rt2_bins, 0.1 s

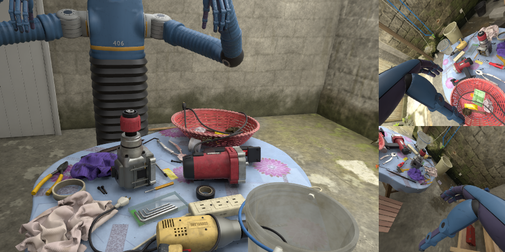R 531 -345 1127, 0 0 -100, 100 0 0, 116, tips 15 -27 139, 23 111 142, 6 111 142, -11 111 137. L 780 283 1162, 0 0 -100, -100 0 0, 116, tips 15 27 139, 23 -111 142, 6 -111 142, -11 -112 137. Camera 1753 -85 1203, -88 28 -38, 28 96 4

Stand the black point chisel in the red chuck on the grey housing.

0 128 129 120 128 128 128 0 128 128 128 128 128 128 128 128 128 128 128 128 128 128 120 128 128 128 0 128 128 128 128 128 128 128 128 128 128 128 128
